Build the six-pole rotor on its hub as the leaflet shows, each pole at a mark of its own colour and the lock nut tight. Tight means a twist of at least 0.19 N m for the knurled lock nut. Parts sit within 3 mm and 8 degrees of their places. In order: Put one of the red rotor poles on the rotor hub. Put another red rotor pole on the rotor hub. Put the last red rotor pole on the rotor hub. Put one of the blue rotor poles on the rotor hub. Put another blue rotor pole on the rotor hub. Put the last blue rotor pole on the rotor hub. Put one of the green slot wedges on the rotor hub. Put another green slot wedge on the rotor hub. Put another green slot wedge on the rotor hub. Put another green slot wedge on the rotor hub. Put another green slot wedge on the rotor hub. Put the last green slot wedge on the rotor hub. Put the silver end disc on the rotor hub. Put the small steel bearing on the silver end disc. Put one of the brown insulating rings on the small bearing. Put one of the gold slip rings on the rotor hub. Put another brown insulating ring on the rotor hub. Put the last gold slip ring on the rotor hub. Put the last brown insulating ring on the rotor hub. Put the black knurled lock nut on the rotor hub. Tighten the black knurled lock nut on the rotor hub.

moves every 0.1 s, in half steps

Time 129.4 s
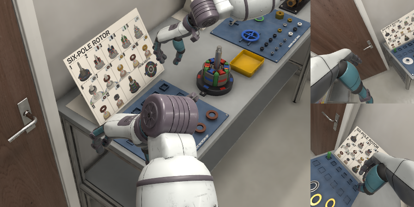C545 R511755558502600502405502530029t522533653i533582654m509582654e648683576 L484700406500600500586500449119t521514652i530370654m506370654e522702293

R399520423497420504500e413524488
R406520428498420502500
R416520432496422501500
R425520439496424501500
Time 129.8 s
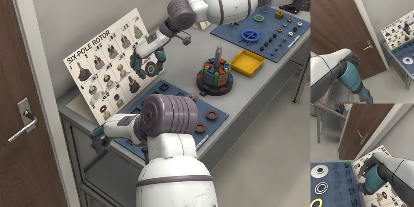C545 R493758544501600502403502476029t522533653i533582654m509582654e630689573 L484700406500600500586500449119t521514652i530370654m506370654e522702293

R432524446496424501500e407566475
R439524450498422502500e402568468 Le498504502
R445522454498422502500e397564459
R445528452498424500500e391562446
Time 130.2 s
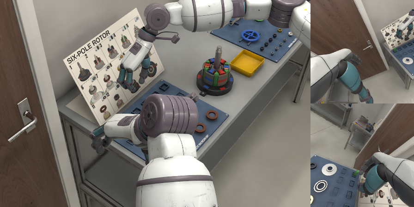C545 R482763534500600501429501430029t522533653i533582654m509582654e611702567 L484701406500600500586500449119t521514652i530370654m506370654e522703293

R437530451498432500500e382548430
R432546444500438500500e374546415
R427570439500444498500e367552395
R434582445500446498500e375554384
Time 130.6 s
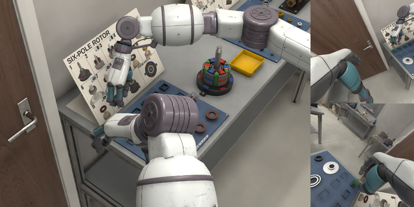C545 R468772523500600499464499407029t522533653i533582654m509582654e587712551 L484700406500600500586500449119t521514652i530370654m506370654e522703293

R455582462502452498500e398548392
R479562482502462500500e432532420
R495532495502480500500e467514456
Re488506486
